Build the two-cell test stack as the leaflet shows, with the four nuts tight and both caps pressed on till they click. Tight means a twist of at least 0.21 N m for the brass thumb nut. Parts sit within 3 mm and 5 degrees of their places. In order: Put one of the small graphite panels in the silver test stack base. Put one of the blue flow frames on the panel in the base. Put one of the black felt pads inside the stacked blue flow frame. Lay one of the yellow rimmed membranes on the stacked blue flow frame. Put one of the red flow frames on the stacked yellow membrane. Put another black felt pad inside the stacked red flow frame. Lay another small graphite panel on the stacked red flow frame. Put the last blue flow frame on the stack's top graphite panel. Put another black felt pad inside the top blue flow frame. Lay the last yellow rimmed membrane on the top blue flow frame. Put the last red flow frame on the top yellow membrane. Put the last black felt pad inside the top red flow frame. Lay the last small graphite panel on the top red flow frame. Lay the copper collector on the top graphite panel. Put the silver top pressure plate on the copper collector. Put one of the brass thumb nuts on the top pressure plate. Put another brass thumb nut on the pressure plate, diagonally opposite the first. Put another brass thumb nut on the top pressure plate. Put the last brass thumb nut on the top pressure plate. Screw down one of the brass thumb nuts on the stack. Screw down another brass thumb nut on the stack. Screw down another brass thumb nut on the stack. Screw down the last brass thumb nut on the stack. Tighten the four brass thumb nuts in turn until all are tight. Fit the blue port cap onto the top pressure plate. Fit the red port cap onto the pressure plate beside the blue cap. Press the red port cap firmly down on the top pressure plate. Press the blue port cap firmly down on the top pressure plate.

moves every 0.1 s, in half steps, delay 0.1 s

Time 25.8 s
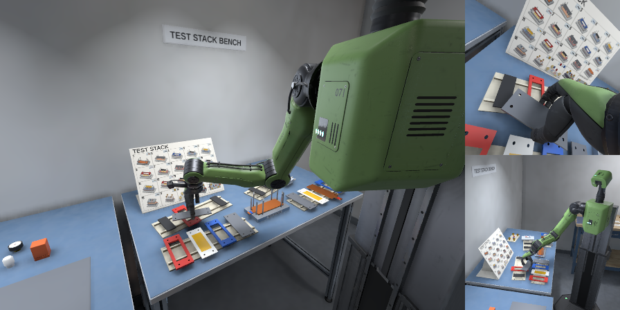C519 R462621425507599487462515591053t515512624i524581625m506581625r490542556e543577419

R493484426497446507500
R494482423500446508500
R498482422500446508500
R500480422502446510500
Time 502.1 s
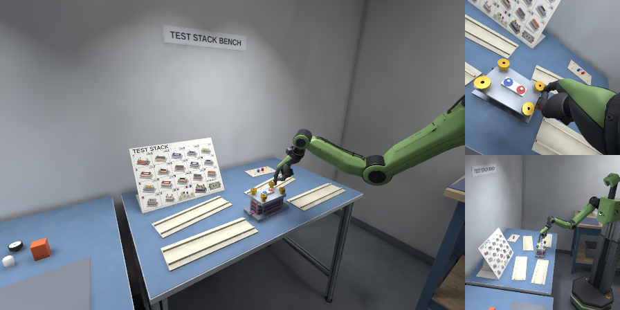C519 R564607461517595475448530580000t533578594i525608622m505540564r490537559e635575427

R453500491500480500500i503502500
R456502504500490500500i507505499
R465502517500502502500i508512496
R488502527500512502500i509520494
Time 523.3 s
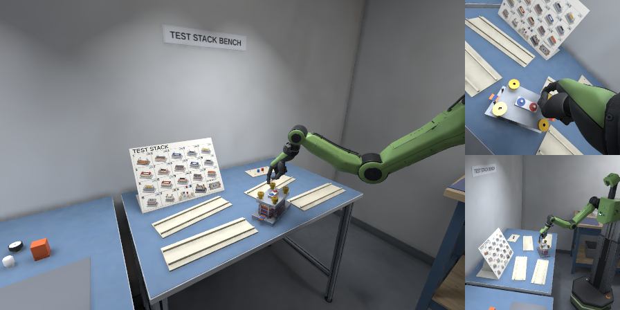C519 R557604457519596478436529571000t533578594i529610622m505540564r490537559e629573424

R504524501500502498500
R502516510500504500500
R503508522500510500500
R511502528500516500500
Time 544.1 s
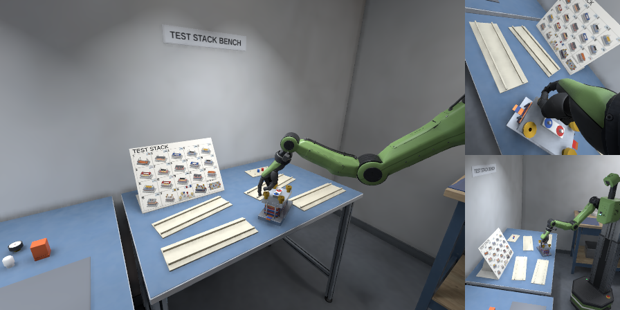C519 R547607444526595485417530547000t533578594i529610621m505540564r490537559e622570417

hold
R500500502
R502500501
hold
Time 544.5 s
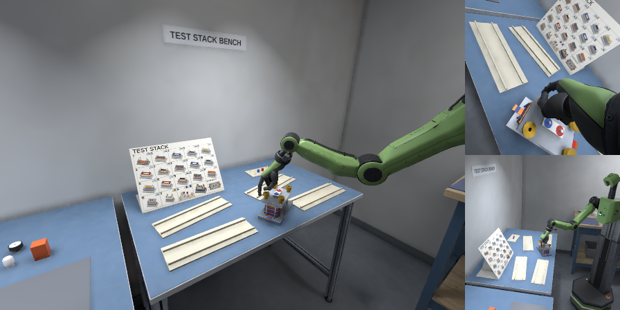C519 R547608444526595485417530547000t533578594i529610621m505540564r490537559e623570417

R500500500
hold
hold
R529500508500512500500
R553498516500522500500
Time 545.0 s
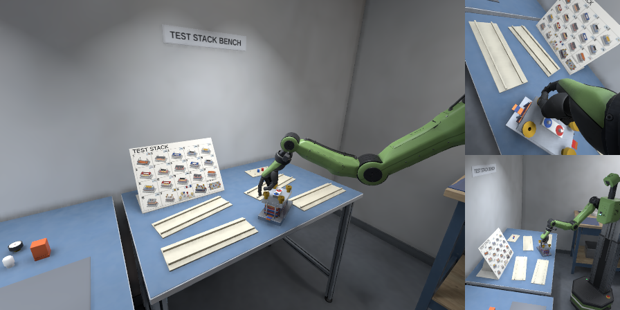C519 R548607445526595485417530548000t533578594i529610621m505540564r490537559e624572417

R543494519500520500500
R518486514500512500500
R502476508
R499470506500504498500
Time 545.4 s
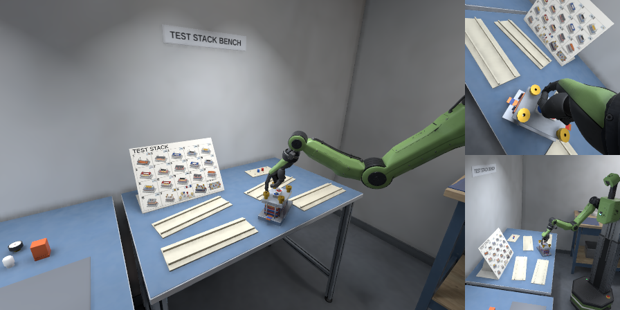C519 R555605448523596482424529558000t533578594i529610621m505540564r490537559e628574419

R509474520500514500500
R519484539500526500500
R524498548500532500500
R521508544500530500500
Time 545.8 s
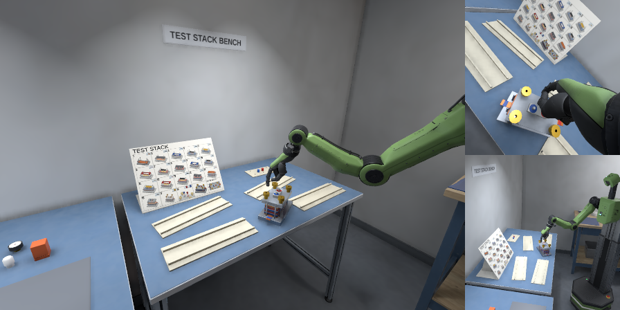C519 R557601453521596479432529567000t533578594i529610621m505540564r490537559e629573424

R512520526500518500500
R507526511
R505526503
R503522503500502500500
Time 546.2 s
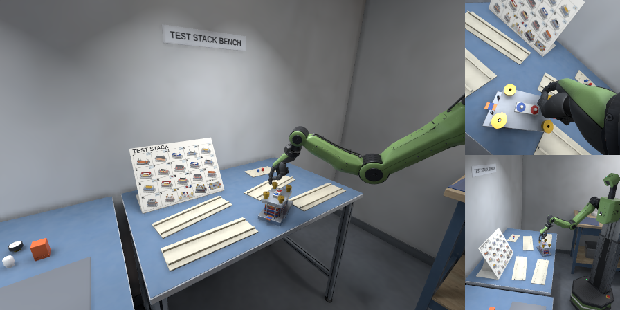C519 R560605458518596477440529574000t533578594i529610621m505540564r490537559e631574425

R503512514500508500500
R508504525500514500500
R519500526500520500500
R532500521500524500500
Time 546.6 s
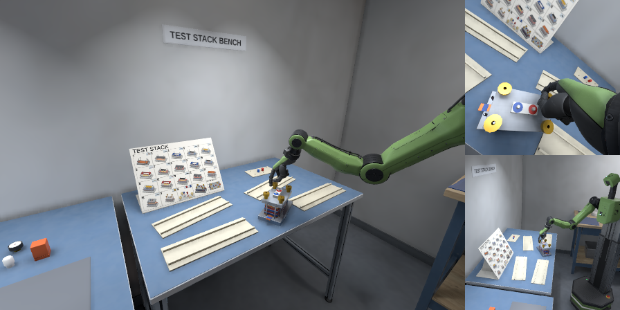C519 R561608461517596476446530579000t533578594i531611621m505540564r490537559e633573427

R541500509500522500500
R542500496500514498500
R526500481500500498500i497494502
R502500473500488500500i498497501
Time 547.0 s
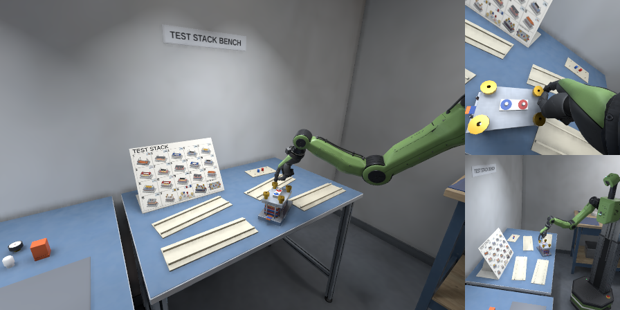C519 R568608463514596474456530585000t533578594i529611621m505540564r490537559e638577427

R479502472500478500500i500499500
R466500479500474500500
R456498486500478500500i507501500
R447500494498484500500i511506499
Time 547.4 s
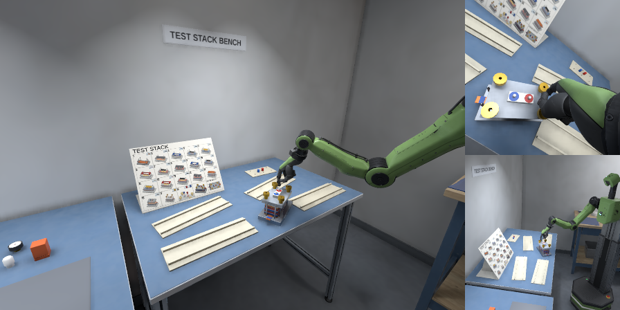C519 R567607459517595476446530578000t533578594i518602623m505540564r490537559e636576425

R454500505500494502500i514505499
R468502514500504502500i514511498
R491504521500514502500i514519495
R509504520500520502500i512527492
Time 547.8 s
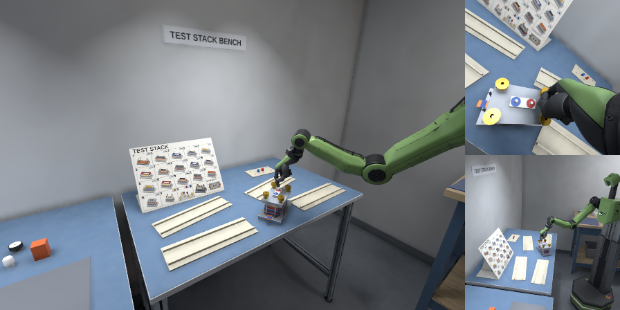C519 R563607461517595475447530579000t533578594i523586627m505540564r490537559e634574427

R520504514500518502500i513531491
R522504507500512500500i510530490
R516504498500502500500i509529489
R502502489500490500500i502527488
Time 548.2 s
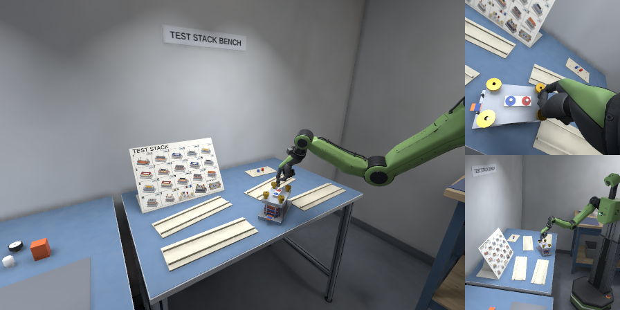C519 R568607461514596474455529584000t533578594i536599624m505540564r490537559e638577427

R480500484500480500500i499523490
R461500484500476500500i499521489
R449500494500478500500i503520490
R446502505i507519490
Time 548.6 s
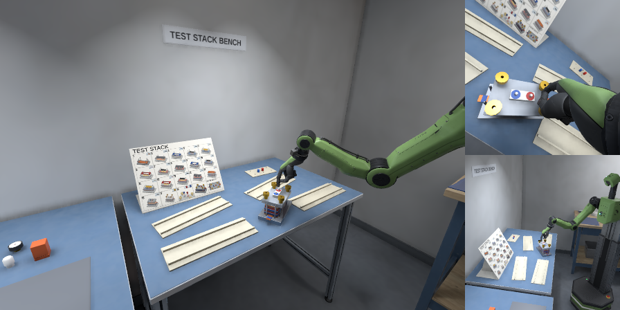C519 R567607458518595476445530578000t533578594i524608622m505540564r490537559e636576425

R459502518500498502500i509520489
R482502529500512502500i509520489
R509504529500522502500i510521489
R527502528500526500500i507523488
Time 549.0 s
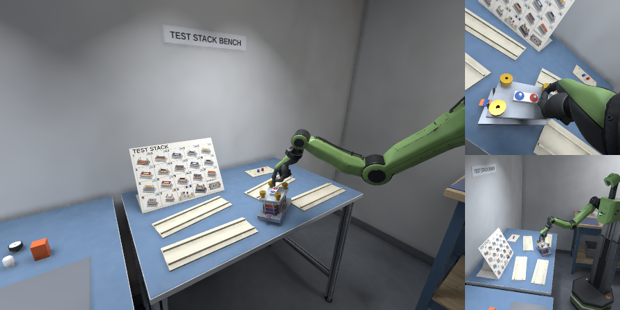C519 R563607460516595475447530580000t533578594i531606623m505540564r490537559e634575426

R524496531500522500500i505523488
R511486538502518501500i501526487
R500472537502514501500i500529485
R495462522502506501500i499529485
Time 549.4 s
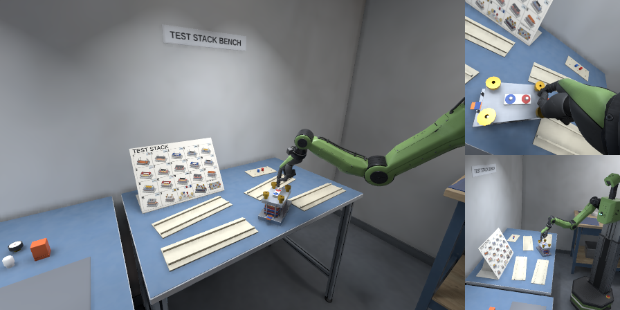C519 R568606463513595473458530586000t533578594i536612621m505540564r490537559e636575429

R507472476500492500500i494505497
R523482439500482500500i494492505
R532496425500476500500i495489506
R528508434500474500500i498492504
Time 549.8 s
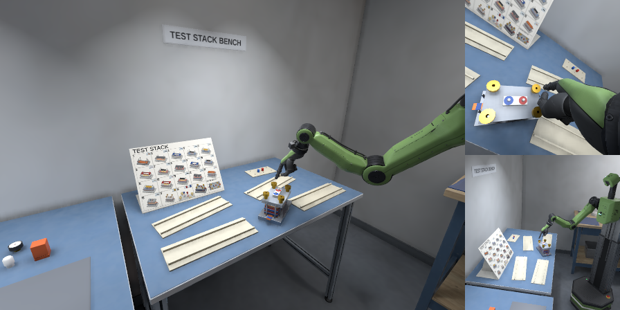C519 R570601457515596475452529582000t533578594i530618618m505540564r490537559e639579425

R514522462500482500500i500498501
R504528489i500500499
R501528498i500499500
R502522501500504498500i500501499
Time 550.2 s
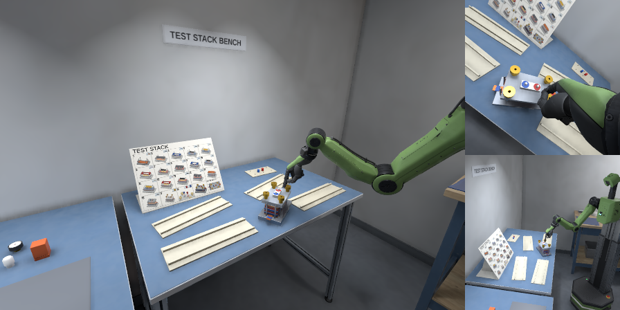C519 R573605450517596477443529577000t533578594i529609623m505540564r490537559e643583421

R503512512500510500500i500502498
R507504523500518500500i500503498
R518500524500524500500i500504497
R534500523500530500500i498505496
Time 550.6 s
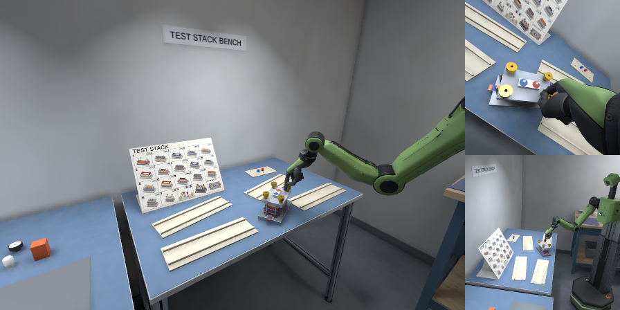C519 R574607452515596475450530581000t533578594i533604625m505540564r490537559e644582423

R545502516500526498500i496507496
R552502510501518498500i490507497
R544500504501506498500i485506498
R530498497501494498500i479503500
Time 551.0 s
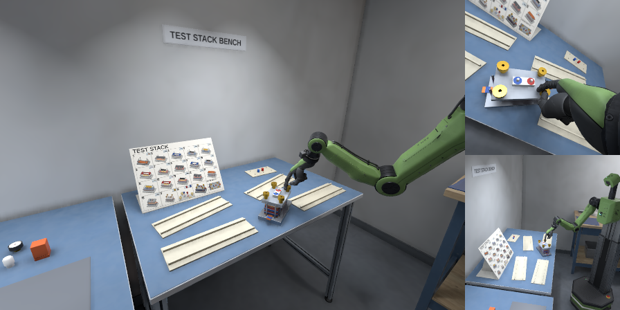C519 R578608451512596473457529586000t533578594i548611618m505540564r490537559e648585422

R509498494501486498500i475501501
R491498496500482498500i476497503
R482496504500486498500i481494503
R478496511500494500500i485493503
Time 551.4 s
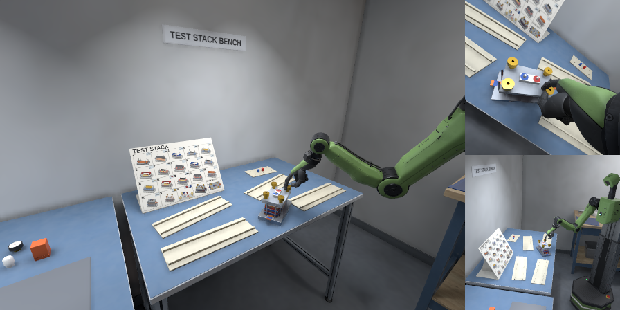C519 R576608449517595476445530578000t533578594i530617616m505540564r490537559e645584420

R484498510500498500500i489494502
Ri491493503
Ri494496502
Ri496495502
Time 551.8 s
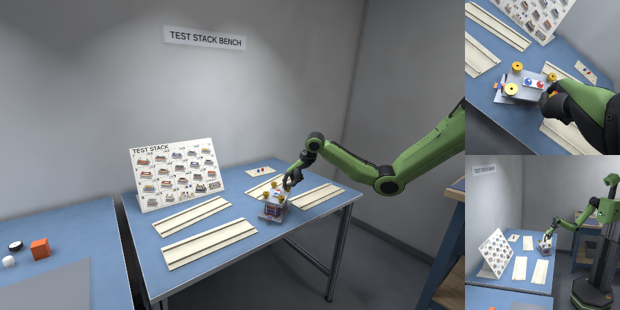C519 R573608449518595476443530576000t533578594i519609620m505540564r490537559e643583421

R506500507500504500500i498496502
R510500518500514500500i500496502
R517498529500522500500i500497502
R532498531500530498500i499499501
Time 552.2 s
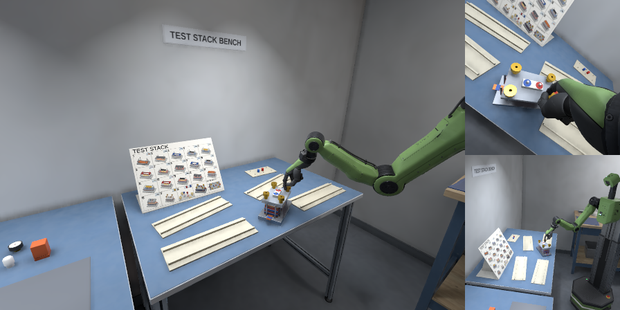C519 R573607451516596475447529579000t533578594i524606623m505540564r490537559e643582422

R546500530500532498500i499501500
R555502522501528498500
R559500515501522498500i488502500
R551500506501508496500i481503500
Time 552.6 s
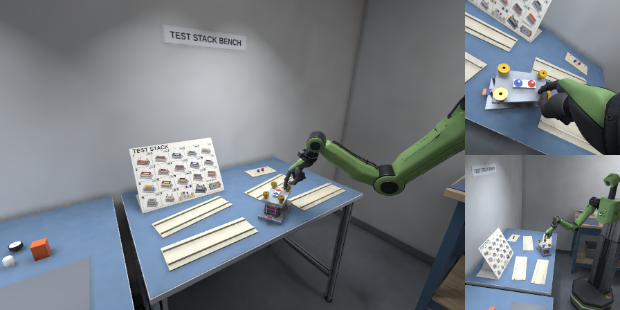C519 R576607451511596473458529586000t533578594i544608621m505540564r490537559e648584423

R534500498501496496500i477501501
R508500492501486496500i477498502
R490500492501480496500i479495503
R480498501500486498500i485493503
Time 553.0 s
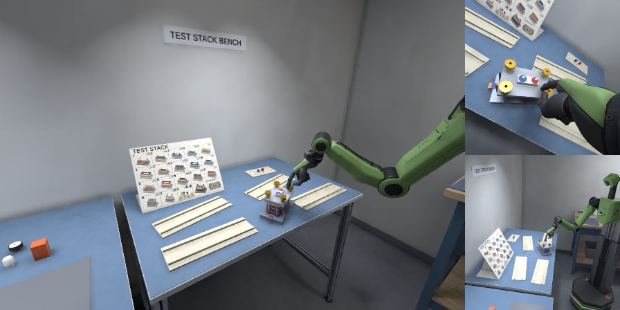C519 R578607449515596475450529581000t533578594i530617618m505540564r490537559e647585421

R478498511500494500500i490491503
R491500523500508500500i496491503
R505500530500520500500i499494502
R509500522500518500500i500498501
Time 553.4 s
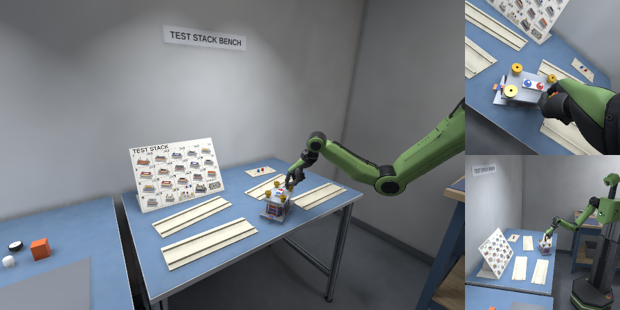C519 R575607452516596475449530580000t533578594i521605623m505540564r490537559e644583422

Ri498499500
R511500512i498503499
R511500512i499505498
R515500511500508498500i498506498
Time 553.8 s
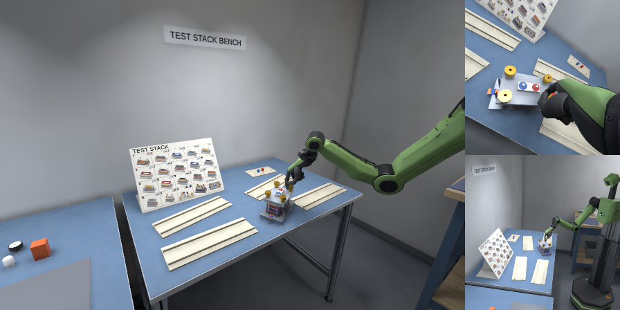C519 R575607453514596474452529583000t533578594i525601624m505540564r490537559e644582423

R537500516500524498500i498509497
R558500521500538500500i497507498
R556494528501538498500i494507498
R545486535501530498500i485507499
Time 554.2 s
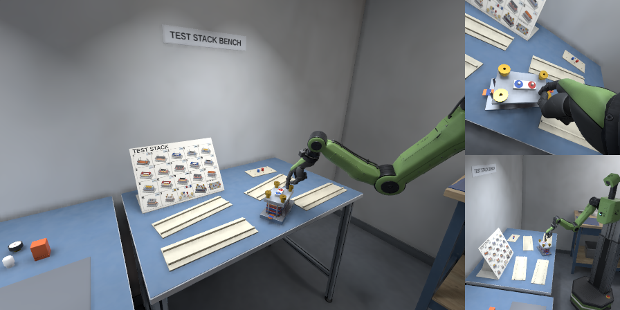C519 R578607452510596472464529589000t533578594i544606621m505540564r490537559e648584424

R536474532501522498500i478508499
R528464522501512498500i473509500
R508476492501486498500i479502500
R479484456500458498500i499498501
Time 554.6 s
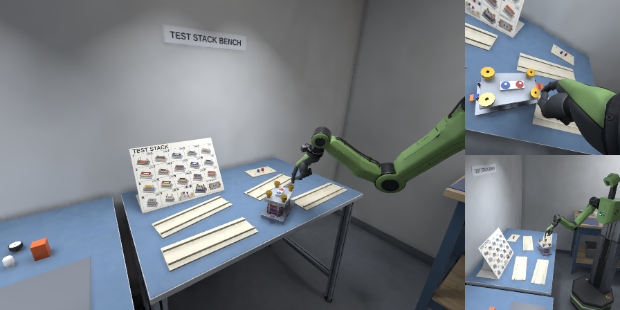C519 R583602456509596472471529591000t533578594i524613620m505540564r490537559e648583426

R462492437500444498500i505497501
R461494437500442500500
R464498443500444500500i504499501
R462502445500446500500
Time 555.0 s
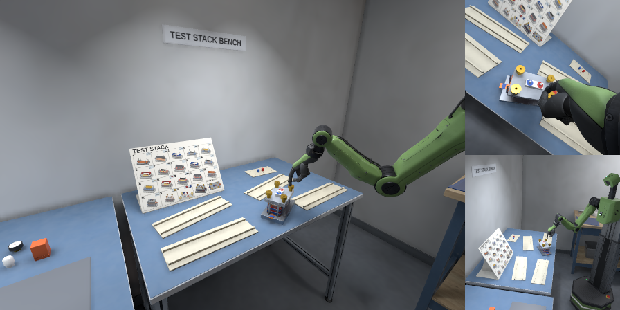C519 R576600444520595478437530571000t533578594i527610621m505540564r490537559e642584418

R456506445500448500500
R457510447500452500500
R471518466500472500500
R493526489
